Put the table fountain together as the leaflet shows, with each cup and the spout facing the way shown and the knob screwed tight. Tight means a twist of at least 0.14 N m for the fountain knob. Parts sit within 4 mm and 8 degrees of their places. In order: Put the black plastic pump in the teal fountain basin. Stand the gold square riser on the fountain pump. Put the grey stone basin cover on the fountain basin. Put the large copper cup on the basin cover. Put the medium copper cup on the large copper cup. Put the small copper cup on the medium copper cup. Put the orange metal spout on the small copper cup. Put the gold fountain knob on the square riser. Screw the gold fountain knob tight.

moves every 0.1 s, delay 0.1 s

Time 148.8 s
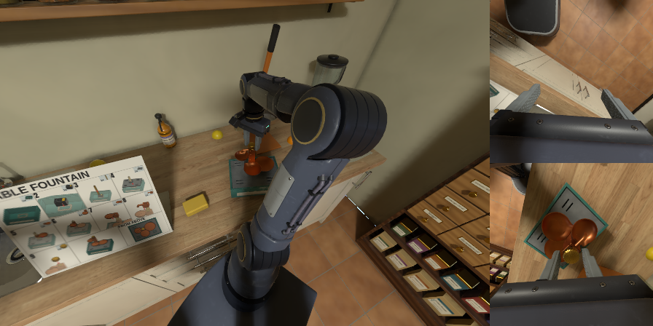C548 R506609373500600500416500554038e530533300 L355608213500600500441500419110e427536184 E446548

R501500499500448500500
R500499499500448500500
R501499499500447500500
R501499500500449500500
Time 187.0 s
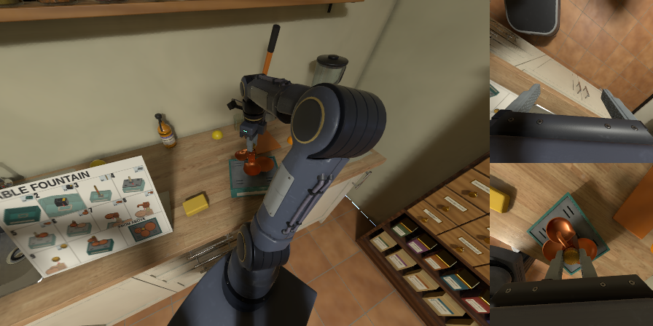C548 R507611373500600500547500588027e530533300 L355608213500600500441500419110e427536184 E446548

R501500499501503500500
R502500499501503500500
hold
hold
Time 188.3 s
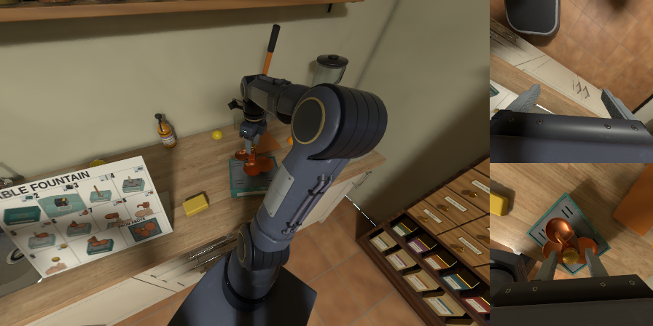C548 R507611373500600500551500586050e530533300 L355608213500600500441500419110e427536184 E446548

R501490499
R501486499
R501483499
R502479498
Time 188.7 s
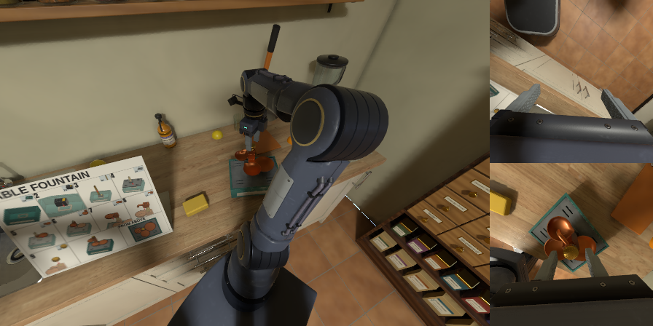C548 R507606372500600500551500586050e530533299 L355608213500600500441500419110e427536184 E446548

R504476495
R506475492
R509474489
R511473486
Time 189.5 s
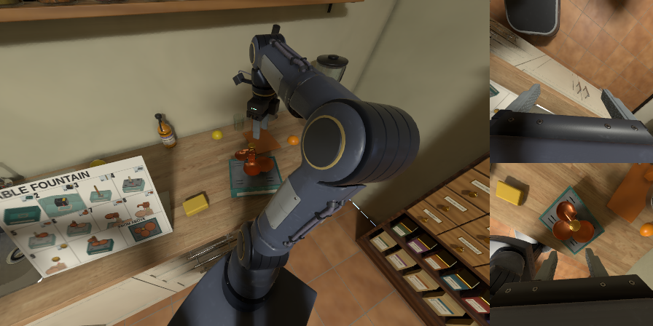C548 R513586365500600500551500586050e531532289 L355608213500600500441500419110e427536184 E446548

R506490493
R504494496
hold
hold
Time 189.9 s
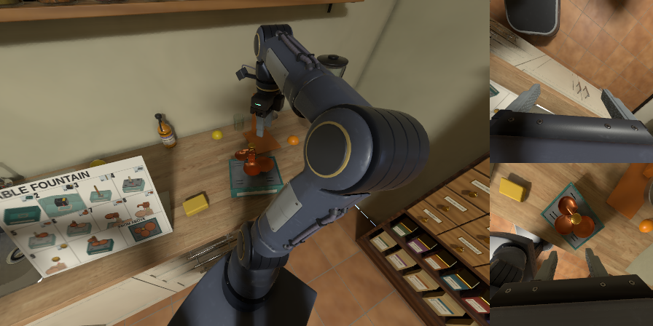C548 R515582362500600500551500586050e531532286 L355608213500600500441500419110e427536184 E446548

hold
hold
hold
hold
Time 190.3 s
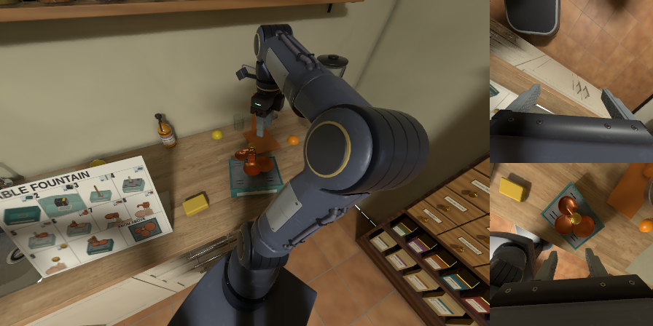C548 R515582362500600500551500586050e531532286 L355608213500600500441500419110e427536184 E446548

hold
hold
hold
hold
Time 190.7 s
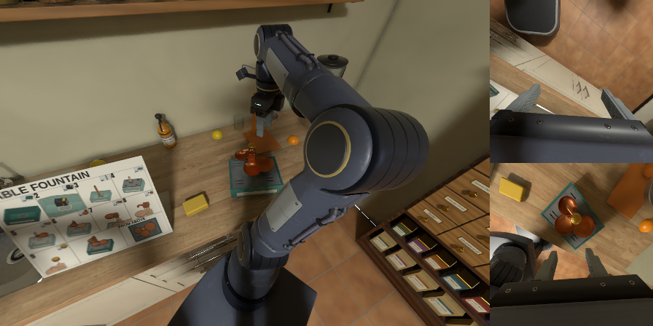C548 R515582362500600500551500586050e531532286 L355608213500600500441500419110e427536184 E446548

done
